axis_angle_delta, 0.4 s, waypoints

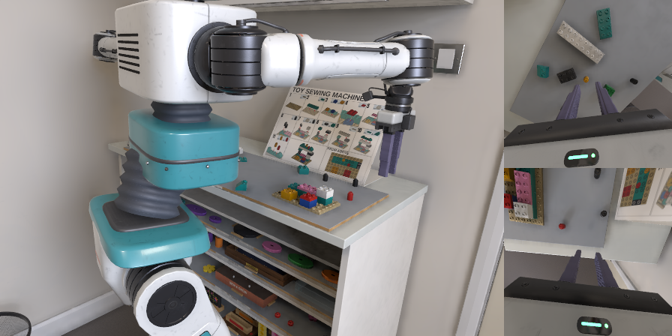R 587 -125 93, 0 0 -100, 97 24 0, 34. L 288 480 83, 0 -1 -100, -48 -88 0, 38. Base. Camera -243 -771 395, 50 81 -30, 86 -51 5

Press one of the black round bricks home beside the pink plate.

right position: -0.1 10.6 -2.7; rotation: 0.88 0.47 -0.07 0.2
left position: -2.1 10.7 -0.7; rotation: 0.02 0.03 1.00 7.5
